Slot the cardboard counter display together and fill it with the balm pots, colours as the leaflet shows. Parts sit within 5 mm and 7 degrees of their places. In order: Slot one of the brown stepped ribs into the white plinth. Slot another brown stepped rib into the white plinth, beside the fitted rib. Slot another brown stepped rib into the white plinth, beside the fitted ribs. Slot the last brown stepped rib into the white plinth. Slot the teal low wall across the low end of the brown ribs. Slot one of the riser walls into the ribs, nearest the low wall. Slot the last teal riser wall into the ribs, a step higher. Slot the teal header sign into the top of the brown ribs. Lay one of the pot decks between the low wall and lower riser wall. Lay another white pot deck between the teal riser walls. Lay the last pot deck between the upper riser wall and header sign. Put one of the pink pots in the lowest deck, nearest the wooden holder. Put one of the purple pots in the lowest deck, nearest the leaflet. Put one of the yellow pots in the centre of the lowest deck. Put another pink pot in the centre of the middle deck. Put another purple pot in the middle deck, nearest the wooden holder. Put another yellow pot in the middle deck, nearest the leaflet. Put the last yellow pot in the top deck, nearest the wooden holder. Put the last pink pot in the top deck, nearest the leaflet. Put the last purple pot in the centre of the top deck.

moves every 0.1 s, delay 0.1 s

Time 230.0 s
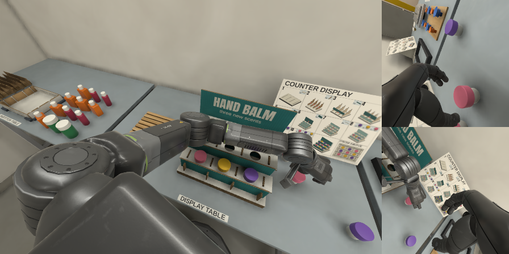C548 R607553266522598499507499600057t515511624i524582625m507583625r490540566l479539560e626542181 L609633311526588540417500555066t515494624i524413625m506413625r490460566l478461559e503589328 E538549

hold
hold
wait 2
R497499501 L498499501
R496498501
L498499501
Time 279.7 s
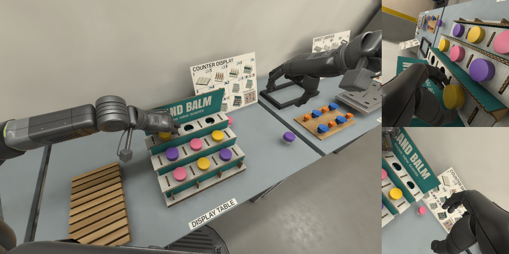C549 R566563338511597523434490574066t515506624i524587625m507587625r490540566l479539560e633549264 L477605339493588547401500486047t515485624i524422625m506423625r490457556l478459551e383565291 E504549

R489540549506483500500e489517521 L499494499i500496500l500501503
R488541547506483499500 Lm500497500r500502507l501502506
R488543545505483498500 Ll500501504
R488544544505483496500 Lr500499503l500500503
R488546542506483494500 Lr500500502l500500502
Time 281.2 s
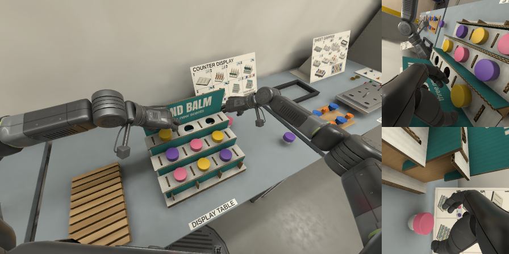C549 R552631388507588547401500514066t515506624i524587625m507587625r490540566l479539560e603580294 L477602339493588547401500486056t515489624i524417625m506417625r490459566l479461560e383564290 E504549

hold
hold
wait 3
R501498500
hold
R501498499
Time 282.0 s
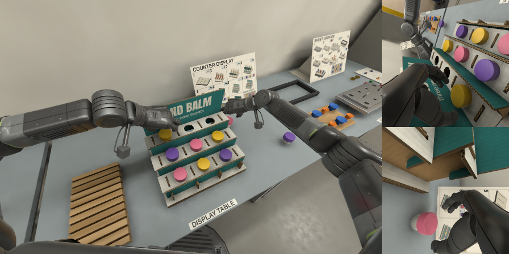C549 R552633389507588547401500514066t515506624i524587625m507587625r490540566l479539560e602581294 L477602339493588547401500486056t515489624i524417625m506417625r490459566l479460560e383564291 E504549

hold
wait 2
R501507499
R501514498500499501500
R500518498
R499516499t500503500i500496500m500497500
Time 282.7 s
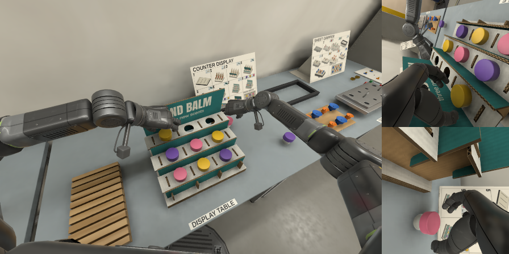C549 R553636389507588547401500514066t515506624i524587625m507587625r490540566l479539560e601582294 L477602339493588547401500486056t515489624i524417625m506417625r490459566l479460560e383564291 E504549

R500513499i500498500m500498500
R500511499t500508500i499496500m500496500r500500499l500501498
R500506499t500501500i500499500m500499500r500500501l501500500
R500501499t500505500i500496500m500497500r500500499l500500499
Rt500499500i501500500m499500500r500500501l500500501
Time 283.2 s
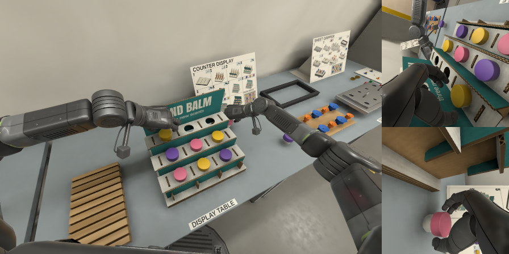C549 R552643388506588547401499514057t515512624i524583625m507583625r490540565l479539559e599586294 L477602339493588547401500486056t515489624i524417625m506417625r490459566l479460560e383564291 E504549

Rt500505500i500495500m500495500
Rt500509500i500490500m500490500
Rt500511500i500488500m500488500
Rt500502500i500499500m500499500
Rt500507499i499500500m500500499r500500498l501500498
Rt501513497i499498499m500498498r500500497
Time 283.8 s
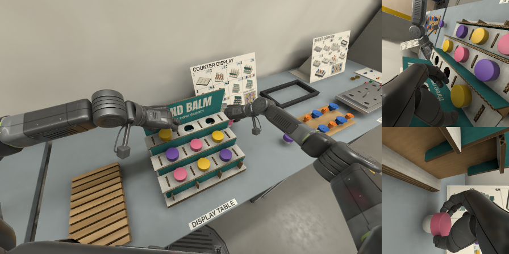C549 R552643388506588547401499514044t515516625i524575626m506575626r490540566l478539560e599586294 L477602339493588547401500486056t515489624i524417625m506417625r490459566l479460560e383564291 E504549

R500496499t501512498i499495499m500495498r500500497l501500497
R500491499t501512498i499491499m500492498r500500497
R500484499r500500497l501500497e506490502
R500480499r500500497
R501478499t501513498i499493499r500500497l500500498
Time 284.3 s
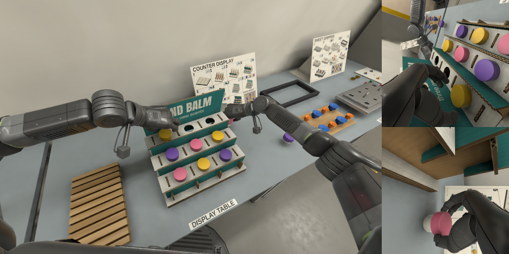C549 R552640388506588547401499513043t515518624i524576625m506576625r490540562l479539556e600584294 L477602339493588547401500486056t515489624i524417625m506417625r490459566l479460560e383564290 E504549

R500478499r500500497l500500498
R500483499
R500490499r500501498l500501498
hold
hold
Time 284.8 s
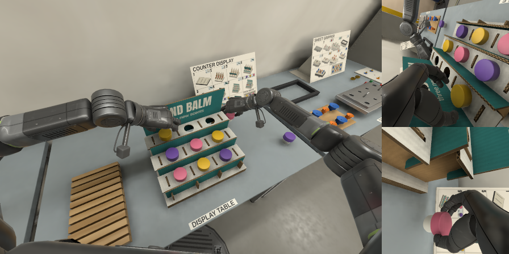C549 R552631388506588547401500514043t515518624i524576626m506576625r491540558l479540553e603580294 L477602339493588547401500486056t515489624i524417625m506417625r490459566l479460560e383564291 E504549

Rr499501499l500501499
R501497498
R505484494501497500500
R510469488502494500500r500502499l500501499
R516457478502490501500
R519453469502486501500
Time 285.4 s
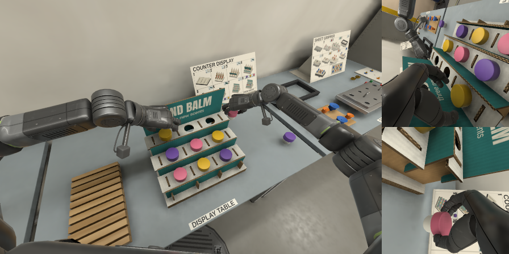C549 R555623385503587549400499508043t515518624i524576626m506576625r490542556l478542551e606578292 L477602339493588547401500486056t515489624i524417625m506417625r490459566l479460560e383564290 E504549

R518448463502483502500e529481479
R513447459502481501500e526479480
R503447457501479501500
R491449458500477501500
R472456463499476500500
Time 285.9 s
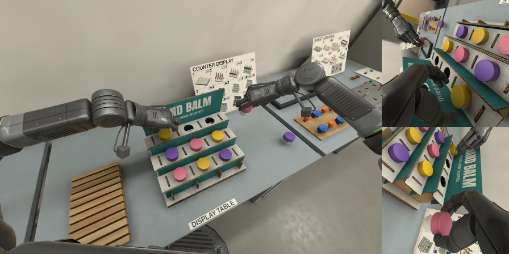C549 R560598366486585551403498477043t515518624i524576626m506576625r490543556l478542551e619569282 L477602339493588547401500486056t515489624i524417625m506417625r490459566l479460560e382564291 E504549

R456465470498476499500
R442480482498477498500e473492532
R436495492498479497500e464494537
R442511500498484497500
R452521505498488498500
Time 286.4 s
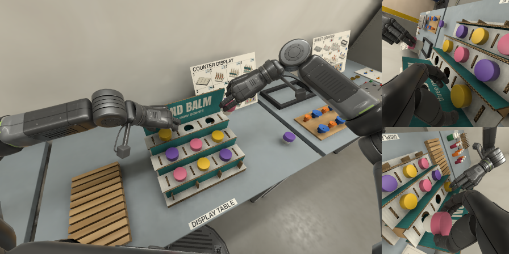C549 R535587356471587540419500442043t515518624i524576626m506576625r490543556l478542551e612564292 L477602339493588547401499486056t515489624i524417625m506417625r490459566l479460560e383564291 E504549

R469526507499493499500
R482524506
R493516503
hold
hold
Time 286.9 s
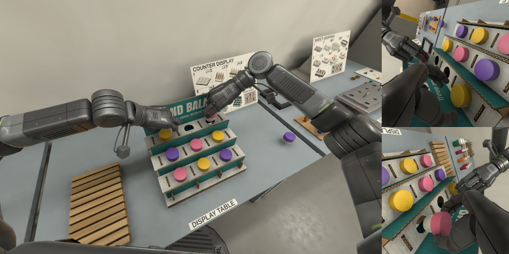C549 R523598359469588536424500435043t515518624i524576626m506576625r490543556l478542551e599569300 L477602339493588547401500486056t515489624i524417625m506417625r490459566l479460560e383564290 E504549

R501499499
hold
hold
R501504501499500499500
R501510503497500498500
R501515503
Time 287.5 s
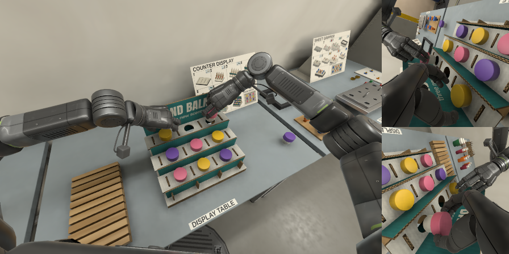C549 R523600359470589535424500435043t515518624i524576626m506576625r490543556l478542551e599569301 L477602339493588547401500486056t515489624i524417625m506417625r490459566l479460560e383564291 E504549

R500515501499500499500
R500514499
R500513498
R501511498
R501509499
